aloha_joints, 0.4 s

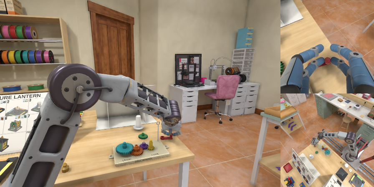R joints 68 21 98 52 34 14, 673 -586 44, 62 -35 -71, -49 -87 0, 14, tips 18 -15 146, 18 15 146, -18 16 146, -18 -15 147. Torso joints 169. Camera 31 -253 424, 95 -23 -22, -24 -97 -2
[1.189, 0.368, 1.711, 0.903, 0.600, 0.246, 0.11, 0.018, -0.015, 0.146, 0.018, 0.015, 0.146, -0.018, 0.016, 0.146, -0.018, -0.015, 0.147, 0.169]

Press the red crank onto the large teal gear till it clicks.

[1.189, 0.368, 1.711, 0.902, 0.600, 0.247, 0.00, 0.018, -0.008, 0.146, 0.018, 0.007, 0.147, -0.018, 0.016, 0.146, -0.018, -0.014, 0.146, 0.169]
